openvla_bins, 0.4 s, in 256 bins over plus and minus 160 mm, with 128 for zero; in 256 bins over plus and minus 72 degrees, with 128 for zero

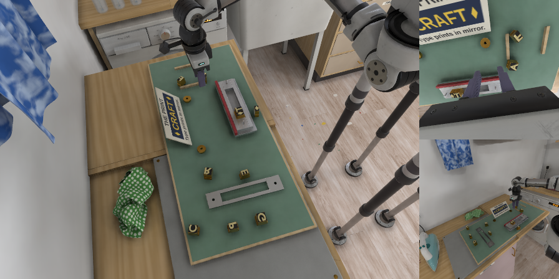R -31 -195 904, 9 53 84, -32 -79 53, 37. Base. Camera 1624, -8 -53 -84

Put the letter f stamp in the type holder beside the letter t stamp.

111 116 138 130 143 153 85 128 128 128
